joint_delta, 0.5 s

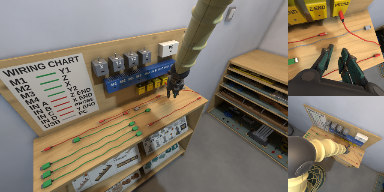R joints 142 0 -14 119 149 4 54, 704 -391 888, 32 -24 -92, -55 -84 3, 26. Torso joints 580. Camera 277 96 1387, 64 -42 -64, -55 -84 1

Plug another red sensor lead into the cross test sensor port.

R449347450498522467740500
